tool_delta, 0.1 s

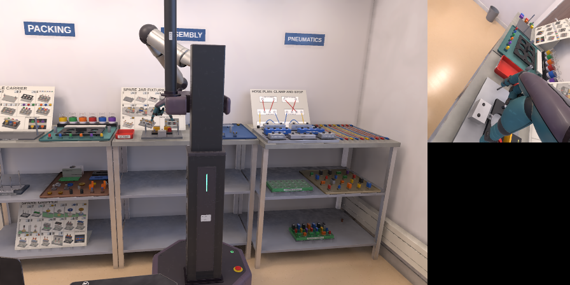R -293 356 1862, 1 100 -1, -99 1 -15, 72, tips 15 -12 123, 15 106 124, 7 43 75, -10 40 66, -21 39 60. Base. Camera 472, 1 25 97, 100 -3 0

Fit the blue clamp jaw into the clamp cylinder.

R494489500500500501482t500512502i500483502m500500500r500500500l500500500 B500500500
